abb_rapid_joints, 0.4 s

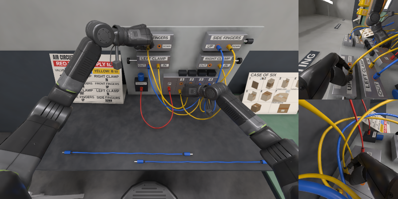R joints 39 40 -41 86 55 -45 -75, 607 -242 81, 72 -24 -66, 17 97 -17, 2, tips 18 34 124, 17 58 125, 7 45 63, -10 43 56, -22 42 51. L joints 64 19 -37 89 65 -58 -52, 607 5 367, 72 -24 -66, 1 94 -34, 2, tips 14 -34 124, 16 -58 126, 6 -45 63, -10 -43 56, -22 -42 51. Torso joints 379. Base. Head 0 48. Camera 69 -1 619, 67 0 -74, 0 -100 0
T_ROB_R: MoveAbsJ [39.1,39.7,-40.9,86.3,55.5,-45.2,-74.5], vmax, fine, tool0;
T_ROB_R: g_MoveTo 1.8;
T_ROB_R: Set_thumb [18.0,34.5,124.4];
T_ROB_R: Set_index [16.5,57.7,125.4];
T_ROB_R: Set_middle [6.8,44.8,62.5];
T_ROB_R: Set_ring [-10.0,43.2,55.8];
T_ROB_R: Set_little [-21.8,41.9,50.8];
T_ROB_L: MoveAbsJ [64.5,18.8,-36.9,88.7,65.1,-58.0,-52.1], vmax, fine, tool0;
T_ROB_L: g_MoveTo 2.0;
T_ROB_L: Set_thumb [13.6,-34.4,124.2];
T_ROB_L: Set_index [16.4,-57.6,125.8];
T_ROB_L: Set_middle [6.2,-45.1,62.7];
T_ROB_L: Set_ring [-10.5,-43.2,55.7];
T_ROB_L: Set_little [-21.9,-41.6,50.9];
Set_torso [378.5];
Set_base [0.0,0.0,0.0];
Set_head [0.0,48.0];

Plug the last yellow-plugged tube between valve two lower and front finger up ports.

T_ROB_R: MoveAbsJ [39.6,39.4,-40.9,85.0,56.1,-44.7,-75.8], vmax, fine, tool0;
T_ROB_R: g_MoveTo 0.0;
T_ROB_R: Set_thumb [15.0,61.4,113.3];
T_ROB_R: Set_index [20.7,31.8,113.4];
T_ROB_R: Set_middle [6.8,44.9,62.5];
T_ROB_R: Set_ring [-10.1,43.4,55.6];
T_ROB_R: Set_little [-21.5,41.9,50.7];
T_ROB_L: MoveAbsJ [64.5,18.8,-36.8,88.6,65.1,-58.0,-52.2], vmax, fine, tool0;
T_ROB_L: g_MoveTo 0.0;
T_ROB_L: Set_thumb [16.0,-60.7,113.7];
T_ROB_L: Set_index [20.9,-31.3,113.5];
T_ROB_L: Set_middle [6.1,-45.2,62.7];
T_ROB_L: Set_ring [-10.7,-43.6,55.4];
T_ROB_L: Set_little [-21.5,-41.6,50.9];
Set_base [0.2,0.0,0.0];
